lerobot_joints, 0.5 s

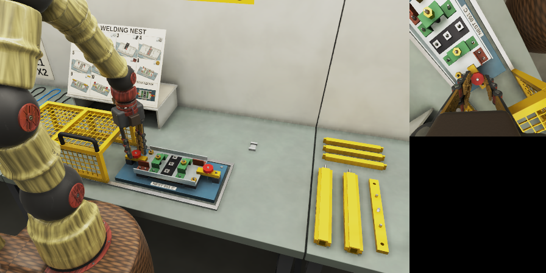R joints -1 -8 35 118 0 36 126, 413 7 901, 0 0 -100, -82 57 0, 33. Torso joints 156. Camera -364 -461 1603, 77 22 -60, 25 -97 -2
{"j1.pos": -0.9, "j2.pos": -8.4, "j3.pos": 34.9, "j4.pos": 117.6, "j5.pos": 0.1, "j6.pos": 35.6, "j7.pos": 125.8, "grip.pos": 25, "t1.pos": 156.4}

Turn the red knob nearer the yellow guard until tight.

{"j1.pos": -1.1, "j2.pos": -8.6, "j3.pos": 35.0, "j4.pos": 117.8, "j5.pos": -0.4, "j6.pos": 35.3, "j7.pos": 126.9, "grip.pos": 36, "t1.pos": 156.4}
